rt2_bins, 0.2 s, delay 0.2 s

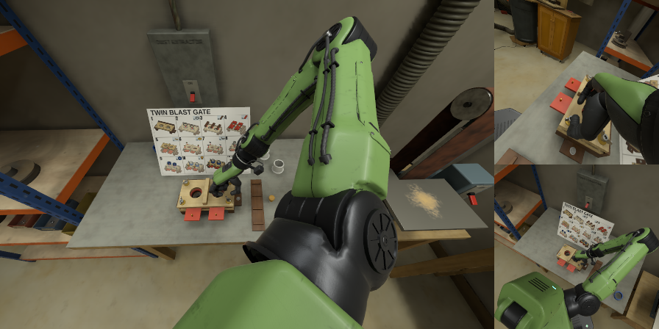R 343 -224 117, -18 17 -97, 67 74 0, 13, tips 17 27 107, 18 67 107, 6 44 74, -10 40 66. Base. Head -49 52. Camera 100 -57 657, 41 -47 -78, -75 -66 0

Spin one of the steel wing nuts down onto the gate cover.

0 129 128 145 128 128 128 219 128 128 128 128 128 128 128 128 128 128 128 128 128 128 128 128 128
